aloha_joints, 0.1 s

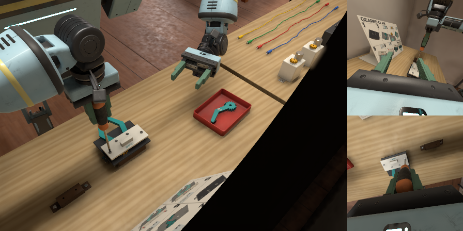R joints 117 12 -83 109 -87 97 95, 384 12 208, 0 0 -100, 5 -100 0, 29. L joints -11 114 -13 122 -128 -57 15, 395 271 200, 42 -91 0, -91 -42 0, 66. Torso joints 416. Base. Camera 838 -115 688, -53 42 -74, 60 80 2
[-0.198, 1.984, -0.235, 2.129, -2.238, -0.994, 0.258, 0.60, 2.040, 0.215, -1.448, 1.907, -1.512, 1.687, 1.650, 0.26, 0.416, 0.000, 0.000, 0.000]

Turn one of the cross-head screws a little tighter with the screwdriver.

[-0.199, 1.984, -0.235, 2.128, -2.238, -0.994, 0.258, 0.60, 2.029, 0.217, -1.437, 1.909, -1.520, 1.696, 1.207, 0.00, 0.416, 0.000, 0.000, 0.000]
